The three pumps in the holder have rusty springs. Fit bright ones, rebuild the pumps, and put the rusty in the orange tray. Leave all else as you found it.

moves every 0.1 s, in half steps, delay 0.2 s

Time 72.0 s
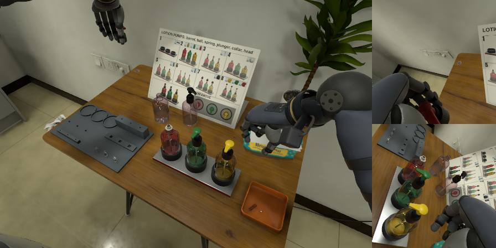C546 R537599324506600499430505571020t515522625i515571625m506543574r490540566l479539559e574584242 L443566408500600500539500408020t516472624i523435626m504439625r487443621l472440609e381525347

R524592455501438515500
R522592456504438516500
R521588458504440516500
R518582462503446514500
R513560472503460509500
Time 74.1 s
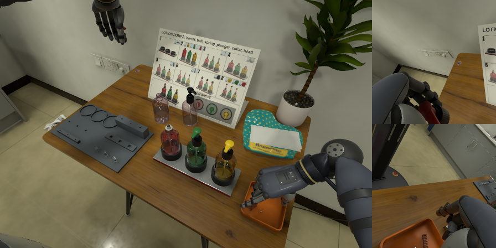C546 R547636306490599499401490490071t515488623i515604624m506543574r490540566l479539559e570595235 L443566408500600500539500408021t515472624i523435626m504438625r487443621l472440609e381525347

R500508500t500515501i499488501
R499512498t500512499i500492499
R499514498t500509494i500492490
R502516499t500511487i500490485
R502518499t501510484i501490484
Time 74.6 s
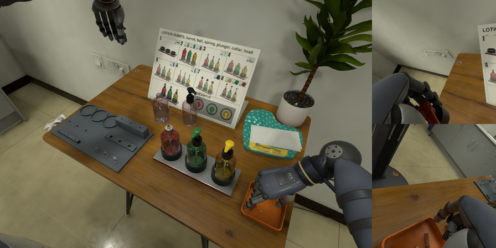C546 R547638306490599499401490490048t515504624i515589625m506543574r490540566l479539559e570595235 L443566408500600500539500408021t515472624i523435626m504438625r487443621l472440609e381525347

R500520500t501509488i501491491
R500524500t501511494i501490496
R500528500t501510498i501491499
R500530500t501511499i501489500
R500528500i501495500
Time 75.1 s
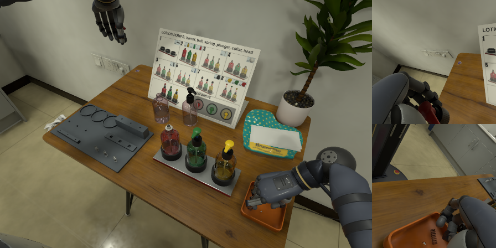C546 R547643306490599499401489490022t516521607i517572608m506543574r490540566l479539559e569597235 L443566408500600500539500408021t515472624i523435626m504438625r487443621l472440609e381525347

R500522500i501495500
R500514500t500502500i500499499
Rt499496500i500496499m500500499r500500499
Rt500498499i501495498m500500497r500500497l500500497
Rt500498500i501495499m500500497
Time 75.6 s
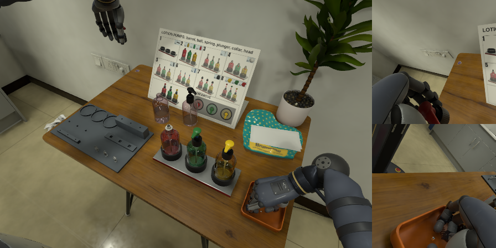C546 R547649306490599499401490490008t517530606i518564608m506543574r490540566l479539559e567599236 L443566408500600500539500408021t515472624i523435626m504438625r487443621l472440609e381525347

Rt501500500i500496499m500500497r500500497
Rt500501500i500497500m500500497r500500497l501500498
Rt500502500i500497500m500500497l501501498
Ri500497500m500500497r500500497l500501498
Rt500502500i500497500m500500497l500500498
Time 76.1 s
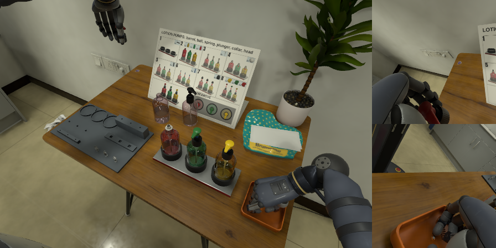C546 R547649306490599499401490490006t517529605i519557606m506543569r490540561l479540556e567599236 L443566408500600500539500408021t515472624i523435626m504438625r487443621l472440609e381525347

Rt501502500i501497499r500501498l500500498
Rt501502500m500501498l500501498
Rt500502500i500498500
Rt500502500i500498500m500501499r499501499 Lt505476492i497520493m501504499
Rt500502500i500498500
